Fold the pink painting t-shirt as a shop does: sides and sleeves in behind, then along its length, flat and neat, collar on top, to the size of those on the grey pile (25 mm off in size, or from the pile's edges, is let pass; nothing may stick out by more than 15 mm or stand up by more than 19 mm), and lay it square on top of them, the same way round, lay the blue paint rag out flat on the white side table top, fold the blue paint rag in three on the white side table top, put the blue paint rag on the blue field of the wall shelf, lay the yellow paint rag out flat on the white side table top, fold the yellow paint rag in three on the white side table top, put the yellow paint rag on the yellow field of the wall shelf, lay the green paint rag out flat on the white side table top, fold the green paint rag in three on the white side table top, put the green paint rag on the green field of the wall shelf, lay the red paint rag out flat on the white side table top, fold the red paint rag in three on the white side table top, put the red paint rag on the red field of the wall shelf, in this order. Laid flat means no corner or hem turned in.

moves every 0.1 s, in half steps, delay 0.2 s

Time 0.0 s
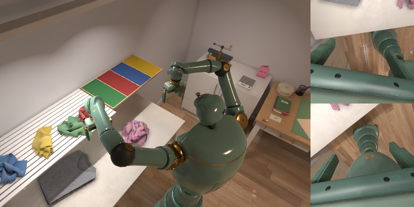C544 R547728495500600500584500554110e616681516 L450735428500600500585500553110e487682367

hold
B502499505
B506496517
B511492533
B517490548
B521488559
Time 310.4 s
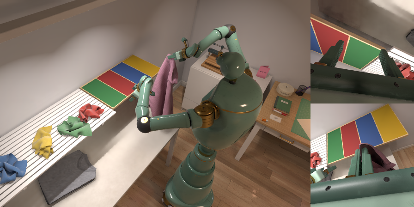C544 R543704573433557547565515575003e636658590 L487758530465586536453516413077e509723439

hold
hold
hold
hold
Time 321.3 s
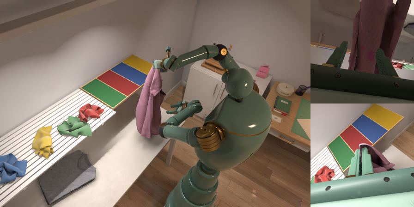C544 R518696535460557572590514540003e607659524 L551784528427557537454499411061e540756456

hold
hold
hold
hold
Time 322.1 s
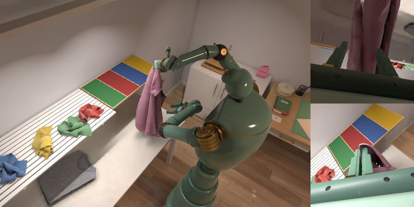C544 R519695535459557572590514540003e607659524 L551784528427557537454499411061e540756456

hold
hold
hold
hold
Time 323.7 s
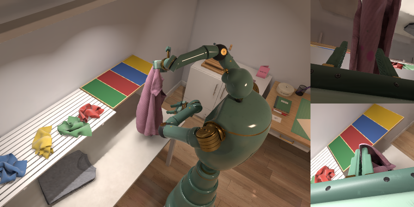C544 R519695535459557571590514540003e607659524 L551784528427557537454499411061e540756456

hold
hold
hold
hold
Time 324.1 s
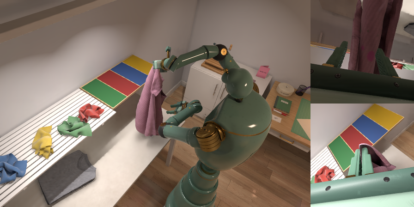C544 R519695535459557571590514540003e607659524 L551784528427557537454499411061e540756456

hold
hold
hold
hold
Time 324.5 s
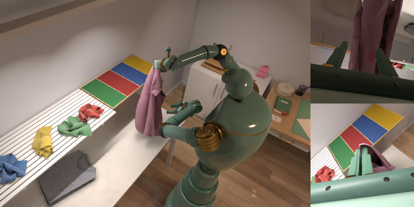C544 R519695535459557571590514540003e607659524 L551784528427557537454499411061e540756456

hold
hold
hold
hold
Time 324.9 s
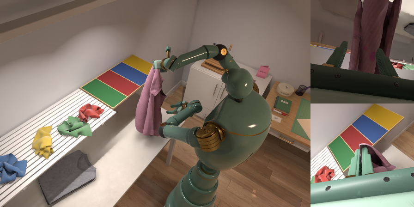C544 R519695535459557571590514540003e607659524 L551784528427557537454499411061e540756456

hold
hold
hold
hold
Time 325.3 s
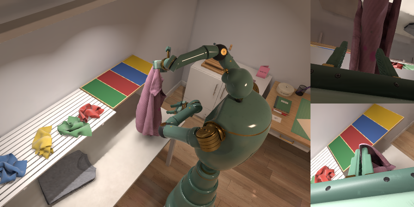C544 R519695535459557571590514540003e607659524 L551784528427557537454499411061e540756456

hold
hold
hold
hold
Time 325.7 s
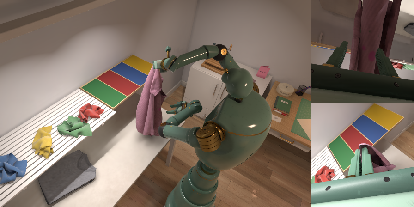C544 R519695535459557571590514540003e607659524 L551784528427557537454499411061e540756456

hold
hold
hold
hold
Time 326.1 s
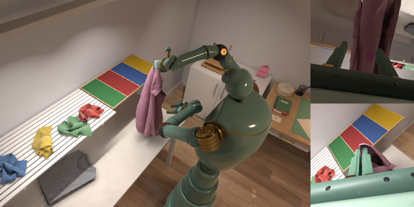C544 R519695535459557571590514540003e607659524 L551784528427557537454499411061e540756456

hold
hold
hold
hold
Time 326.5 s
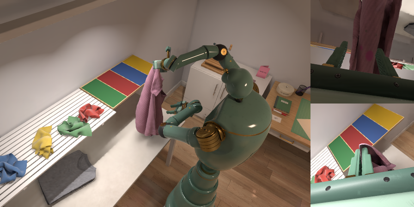C544 R519695535459557571590514540003e607659524 L551784528427557537454499411061e540756456

hold
hold
hold
hold
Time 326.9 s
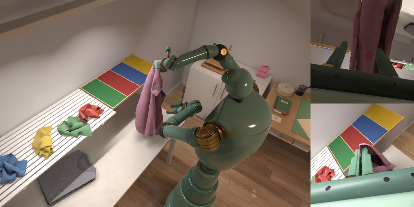C544 R519695535459557571590514540003e607659524 L551784528427557537454499411061e540756456

hold
hold
hold
hold
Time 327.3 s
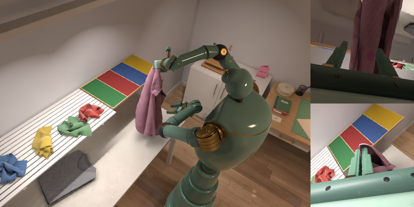C544 R519695535459557571590514540003e607659524 L551784528427557537454499411061e540756456

hold
hold
hold
hold
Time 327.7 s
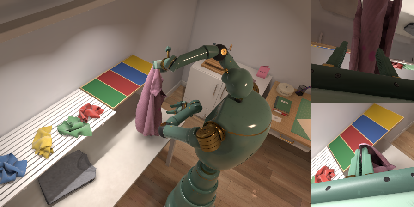C544 R519695535459557571590514540003e607659524 L551784528427557537454499411061e540756456

hold
hold
hold
hold
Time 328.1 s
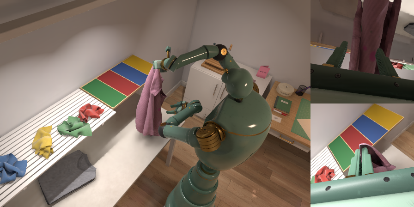C544 R519695535459557571590514540003e607659524 L551784528427557537454499411061e540756456

hold
hold
hold
hold
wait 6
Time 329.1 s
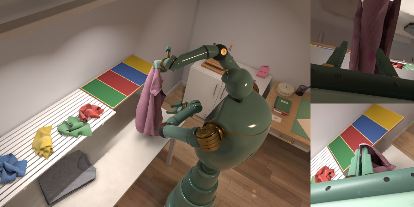C544 R519695535459557571590514540003e607659524 L551784528427557537454499411061e540756456

hold
hold
hold
hold
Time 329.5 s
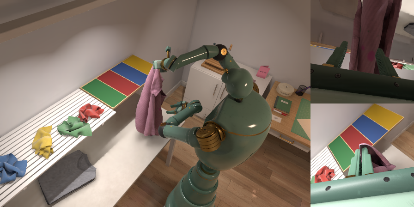C544 R519695535459557571590514540003e607659524 L551784528427557537454499411061e540756456

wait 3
L498496508500504500496
L496490519500510500488
L491482531500514500500
L488478541500516500496
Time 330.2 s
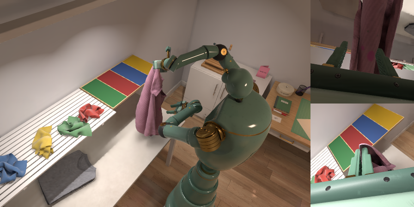C544 R519695535459557572590514540003e607659524 L551783529428557539452499412049e538753457

L486482537500516500500
L485492526500512500500
L484500512
L481508500500502500500
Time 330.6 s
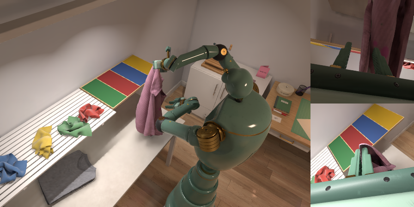C544 R519696535459557572590514540003e607659524 L548780537433557547443499418045e534744460

L480512498
L478512499
L482512504
L482514509
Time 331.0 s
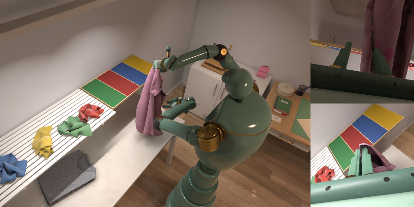C544 R519695535459557572590514540003e607659524 L544782538433557548441499419045e532743459

L482514509
L480514510
L480514513e498488504
L480514513
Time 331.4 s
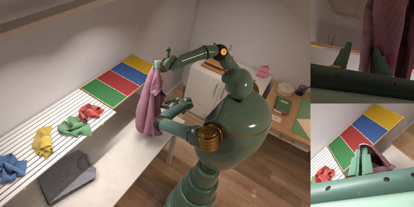C544 R519695535459557571590514540003e607659524 L539785540433557548441499419045e531742458

L481514512
R502500499 L483516511
L486512508
L490508506
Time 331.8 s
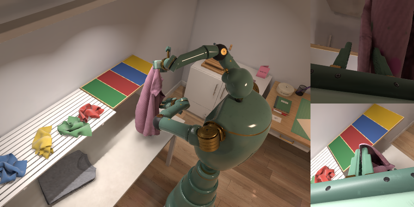C544 R519695535459557572590514540003e607659524 L535788542433557548441499419045e531740459

hold
hold
hold
hold
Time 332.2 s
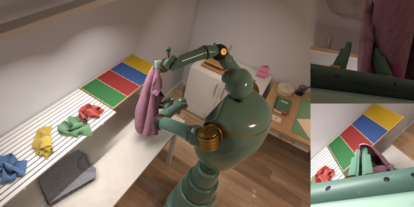C544 R519696535459557572590514540003e607659524 L533790544433557548441499419045e531740459

hold
hold
hold
hold
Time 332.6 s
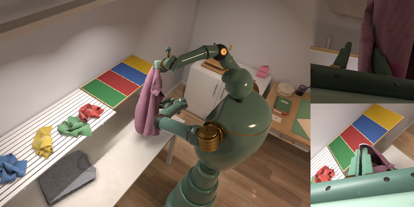C544 R519696535459557571590514540003e607659524 L533790544433557548441499419045e531740459

hold
hold
hold
hold
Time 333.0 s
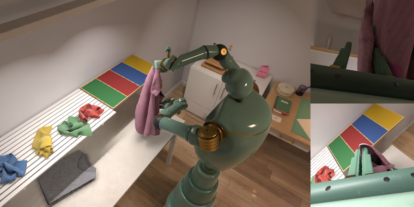C544 R519696535459557571590514540003e607659524 L533790544433557548441499419045e531740459

hold
hold
hold
hold
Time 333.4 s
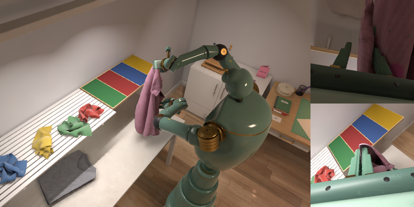C544 R519696535459557571590514540003e607659524 L533790544433557548441499419045e531740459

hold
hold
hold
hold
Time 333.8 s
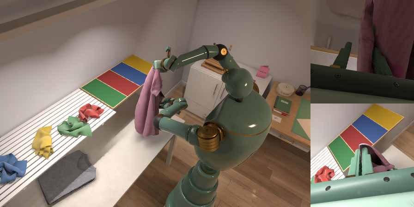C544 R519696535459557571590514540003e607659524 L533790544433557548441499419045e531740459

L494502501500500500494
L486504504500500500485
L487504501
L490504499500500500490
L492502495
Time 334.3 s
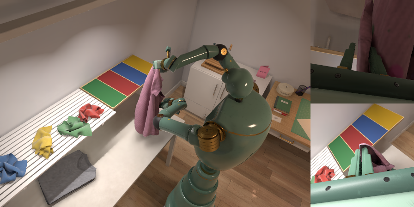C544 R519696535459557571590514540003e607659524 L531791544433557548441499419030e531740459

L494498494500500500490
L496498493
L496500493500500500495
L496500493500500500495
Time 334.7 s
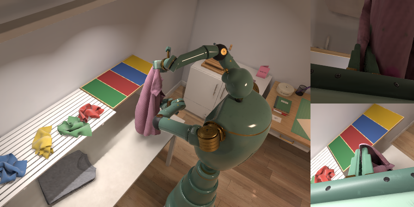C544 R519696535459557571590514540003e607659524 L529791544433557548441499419010e530740458

L497500495
L498500497
hold
hold
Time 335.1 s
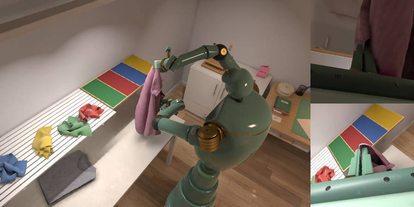C544 R519696535459557571590514540003e607659524 L528792543433557548441499419003e529740457

hold
hold
hold
hold
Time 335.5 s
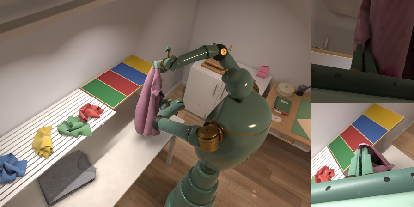C544 R519696535459557571590514540003e607659524 L528792542433557548441499419003e529740457

hold
hold
hold
hold
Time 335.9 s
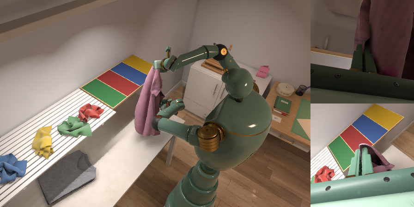C544 R519696535459557571590514540003e607659524 L528792542433557548441499419003e529740457

hold
hold
hold
hold
hold
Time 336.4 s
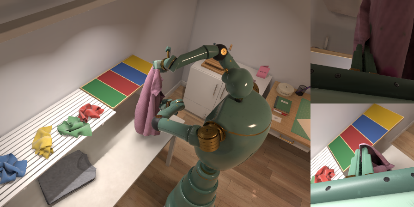C544 R519696535459557571590514540003e607659524 L528792542433557548441499419003e529740457

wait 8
B501499497
B504495489
L501500502 B508490480
B511487472
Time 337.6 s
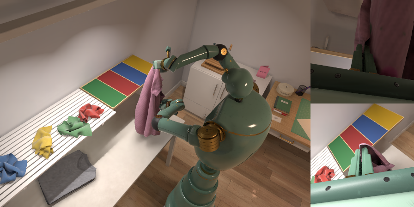C544 R519696536460557572591514540003e609659526 L529792543434557548441499420003e529740459

B514483464
B517479457
B520475451
B522473445
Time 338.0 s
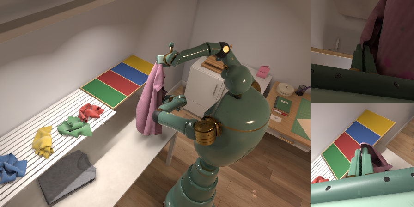C544 R526696552466557575594514533003e614659533 L536792558438557553435499424003e530740473

B523471440
B523469438
B525467435
B525467435
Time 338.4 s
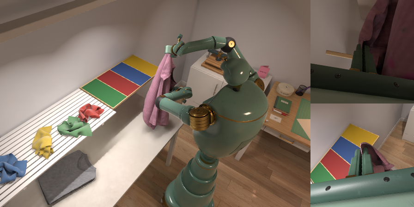C544 R547696586480557580598514514003e633659554 L558792591449557564422499438003e538740512

B525468435
B524470439
B523470441
B521473445
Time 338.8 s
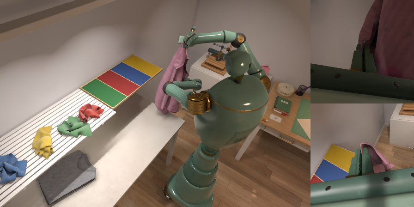C544 R577696618496557582599514495003e654659568 L589792620462557572411499454003e553740546

B519476451
B517479458
B514483465
R497498495500502500500 B510487474
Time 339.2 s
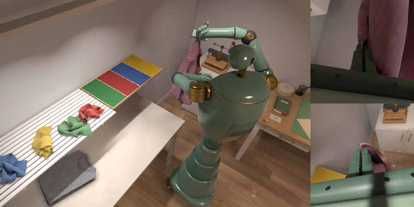C544 R605696638509557582597514479003e672659577 L617792638474557578405499469003e568740571

B507491482
B504496490
hold
hold
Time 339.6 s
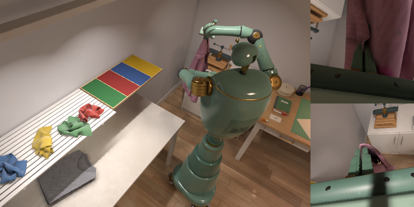C544 R618696645515557581595514472003e678659579 L630792645479557579403499476003e575740578

hold
hold
hold
hold
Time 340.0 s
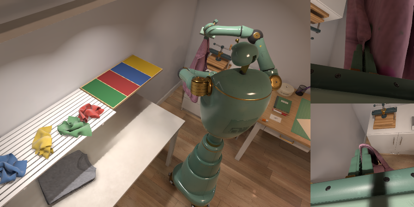C544 R618696645516557581595514472003e678659579 L630792645480557579403499476003e575740579

hold
hold
hold
hold
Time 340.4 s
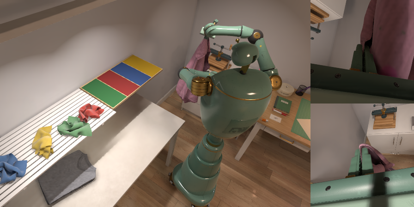C544 R618696645516557581595514472003e678659579 L630792645480557579403499476003e575740579

hold
hold
R499504498 L499504498e499512498
R499512498e501516502 L500512500e498524497
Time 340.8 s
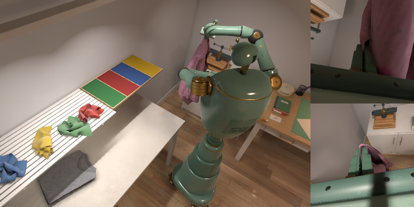C544 R618696645516557581595514472003e678659579 L630792645480557579403499476003e575740579

R502520499e502522503 L500520500e499534494
R502524499e503528505 L500526500e497540495
R500532500e500534504 L500532500e498546497
R500538500e500540504 L501540497e498552497
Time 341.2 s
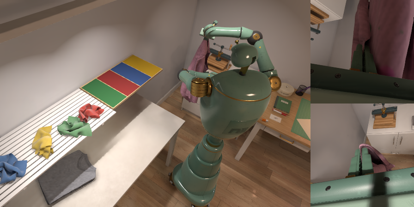C544 R618699645516557581595514472003e679663580 L630795645480558579403499476003e575747578

R499542498e500542504 L499544498e498554497
R501548497e501542506 L500548500e500558496
R502548499e501542506 L502548499e500556496
R500542500e500540504 L502542499e499552498
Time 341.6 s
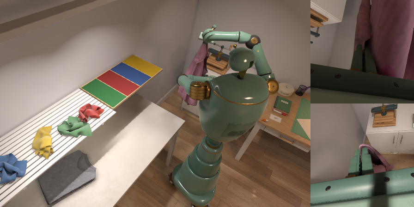C544 R618709645516557581595514472003e679673581 L630805645480557579403499476003e575759577

R499538498e499540503 L502538499e497548499
R501538497e500538504 L499538498e498548501
R502540499e500538504 L499540498e497550499
R500538500e500538504 L502540499e498550501
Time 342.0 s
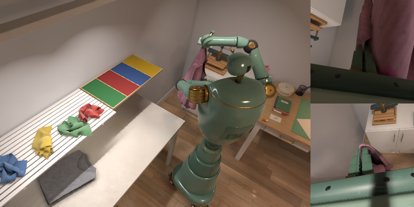C544 R618718646516557581595514472003e679681583 L630814645480557579403499476003e574770577

R500540500e500540504 L502542499e498550501
R502540499e500540504 L502540499e498550501
R502540499e500538504 L500540500e498550501
R499540498e500538504 L500540500e498552501
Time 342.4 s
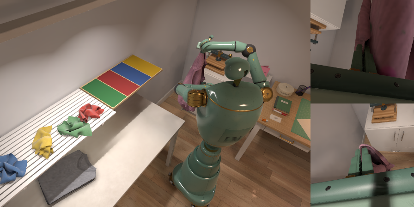C544 R618728646516557581595514472003e679690584 L630824645480557579403499476003e574781577

R499536498e500538504 L500538500e497550502
R499540498e500538504 L499542498e497552502
R500542500e501540506 L501542497e498554501
R500542500e500538507 L502542499e498552501
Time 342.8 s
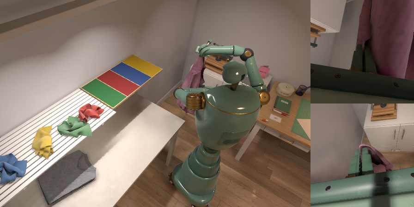C544 R618737646516557581595514472003e679699585 L630833645480557579403499476003e574792578

R502540499e501536506 L500542500e498550501
R502538499e501536506 L500540500e497550502
R500536500e500536504 L500536500e497550502
R499538498497500499500e499536506 L499538498e497552502
